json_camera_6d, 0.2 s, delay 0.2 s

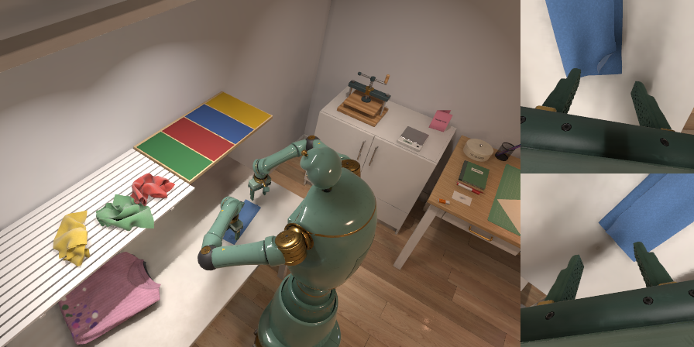R -10 113 1931, -9 70 71, -83 34 -44, 66. L -137 284 1765, -4 68 74, 71 54 -45, 66. Base. Camera 2302, 8 -71 -70
{"right": {"position": [-0.010, 0.113, 1.931], "rotation": [0.548, 0.626, -0.555, -0.832, 0.338, -0.440], "gripper": 0.066}, "left": {"position": [-0.137, 0.284, 1.765], "rotation": [0.702, -0.503, 0.504, 0.711, 0.538, -0.453], "gripper": 0.066}, "base": [0.000, 0.000, 0.000]}

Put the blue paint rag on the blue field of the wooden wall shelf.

{"right": {"position": [-0.017, 0.099, 1.921], "rotation": [0.748, 0.540, -0.387, -0.653, 0.496, -0.572], "gripper": 0.066}, "left": {"position": [-0.139, 0.278, 1.762], "rotation": [0.493, -0.636, 0.594, 0.868, 0.404, -0.288], "gripper": 0.066}, "base": [0.000, 0.000, 0.000]}
